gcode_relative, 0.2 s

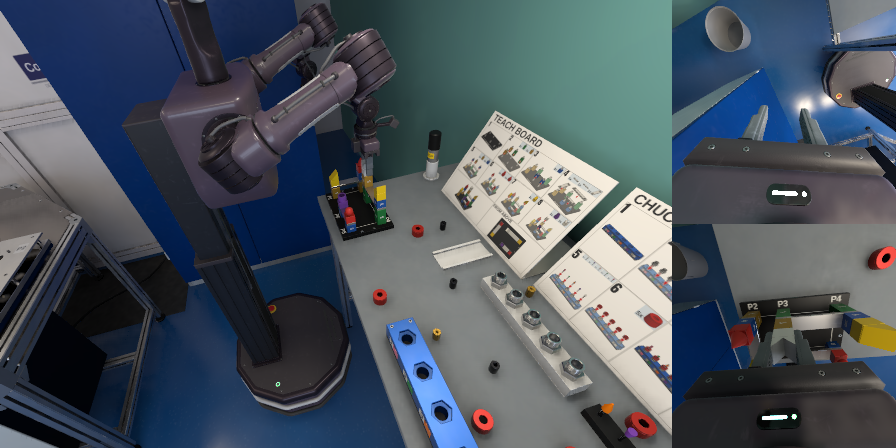R 420 65 144, 0 0 -100, 2 -100 0, 27. L 322 534 142, -1 0 -100, -43 -90 0, 46. Base. Camera 180 -795 707, 10 74 -66, 97 -22 -11

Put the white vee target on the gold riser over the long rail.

T1 G91 G1 X-0.3 Y-0.1 Z0.0 A0.0 B0.0 C0.2 S45.9
